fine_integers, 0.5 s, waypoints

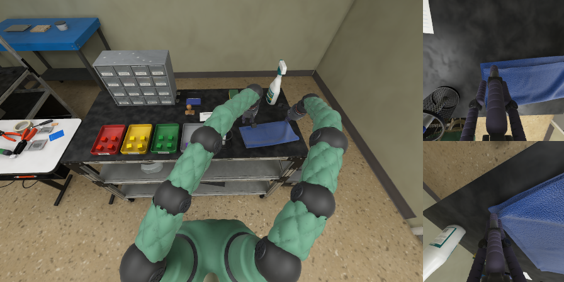R 727 -493 35, 37 0 -93, -92 -8 -37, 5. L 681 -224 96, 25 -8 -97, 53 -82 21, 32. Camera 49 -6 790, 57 -1 -82, -3 -100 0
72723,-49271,3513,-21025,19300,-4028,477,68080,-22366,9578,28448,8583,3204,3215

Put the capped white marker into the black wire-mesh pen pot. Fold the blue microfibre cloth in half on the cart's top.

72715,-49275,3519,-21033,19289,-4039,307,70571,-27806,5482,27549,5975,7897,2716
